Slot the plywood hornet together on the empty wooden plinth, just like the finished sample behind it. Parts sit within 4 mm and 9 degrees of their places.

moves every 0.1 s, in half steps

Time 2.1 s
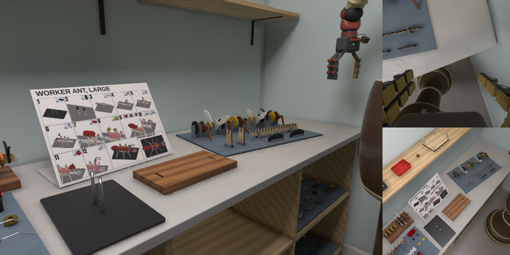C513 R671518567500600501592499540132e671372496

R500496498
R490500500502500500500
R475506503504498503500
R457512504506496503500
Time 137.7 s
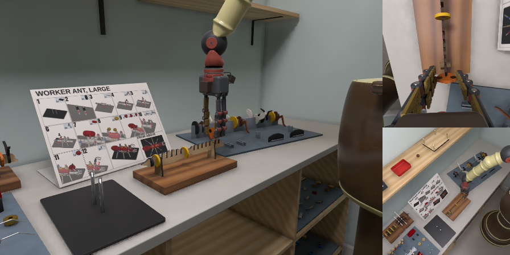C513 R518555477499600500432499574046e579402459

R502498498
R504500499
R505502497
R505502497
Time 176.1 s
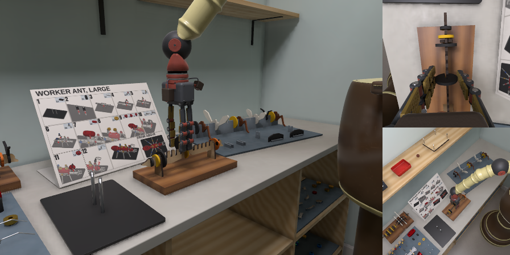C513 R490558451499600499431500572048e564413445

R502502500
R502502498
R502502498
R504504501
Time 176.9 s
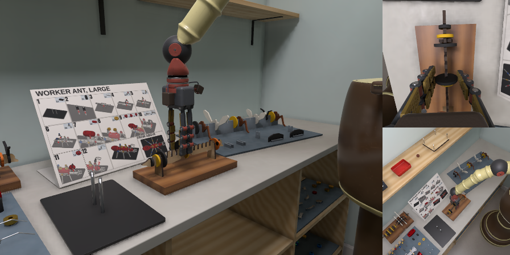C513 R490561451499600499431500572048e563415445

R502504498
R502506498
R502504498
R502502498
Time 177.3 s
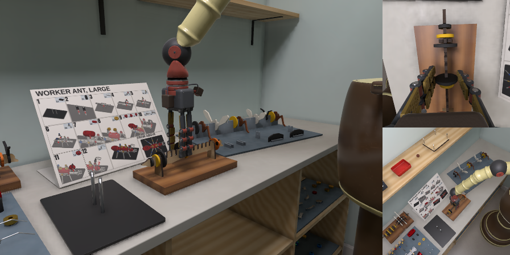C513 R490563451499600499431500572048e562417445

R502502498
R504504499
R504504499
R504504499
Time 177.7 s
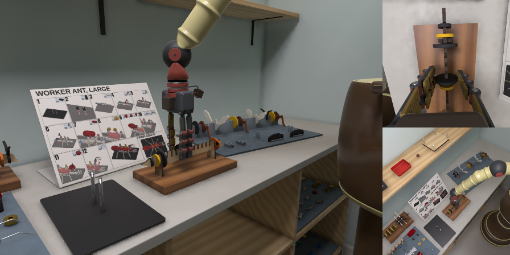C513 R490564451499600499431500572048e562417445

R502504498
R502504498
Re500518498
R504498499
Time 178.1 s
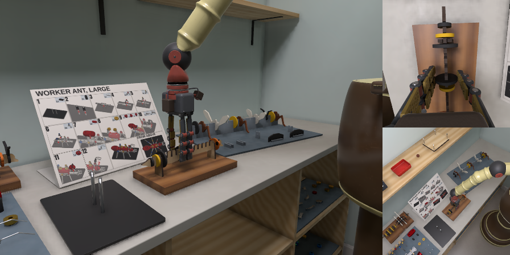C513 R490566451499600499431500572048e562419445

hold
hold
R502496498
hold
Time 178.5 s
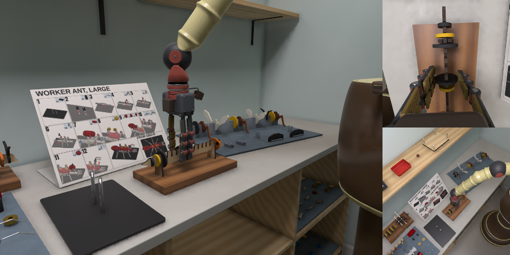C513 R490566451499600499431500572048e562419445

R500498500
hold
R502498500
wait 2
R502498498500500500521
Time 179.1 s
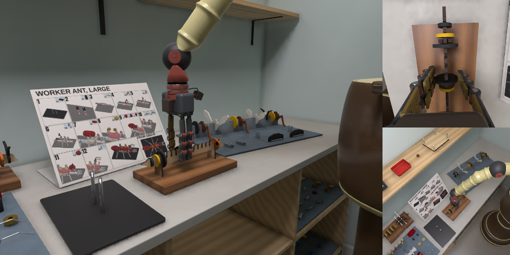C513 R490566451499600499431500572048e562419445

hold
hold
hold
hold
hold
